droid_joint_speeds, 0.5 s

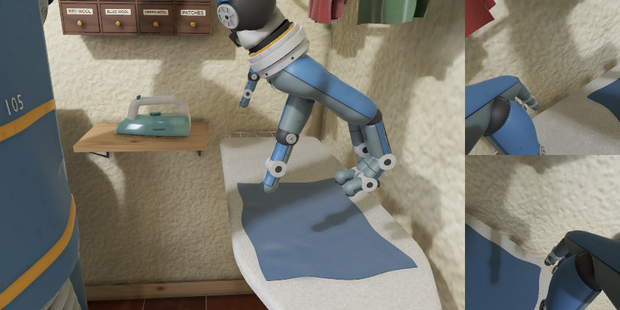R joints 144 -9 24 115 72 22 -56, 647 -41 1046, 0 0 -100, 100 0 0, 124, tips 26 -17 196, 30 164 199, 7 101 176, -22 105 183. L joints 152 28 -12 111 -19 -1 -12, 661 505 1069, 0 0 -100, -100 0 0, 110, tips 27 18 196, 27 -166 197, 11 -70 120, -18 -64 107. Torso joints 337. Camera 449 -598 1299, 7 94 -34, 100 -7 1

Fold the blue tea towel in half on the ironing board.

[0.00, 0.00, 0.00, 0.00, 0.00, 0.00, 0.00, 0.30, 0.000, 0.000, 0.000, -0.002, 0.000, 0.000, 0.003, -0.017, -0.051, 0.004, -0.020, -0.085, 0.00, 0.00, 0.00, 0.00, 0.00, 0.00, 0.00, 0.28, 0.000, 0.000, 0.000, 0.000, 0.000, 0.000, 0.000, 0.000, 0.000, 0.000, 0.000, 0.000, 0.000]
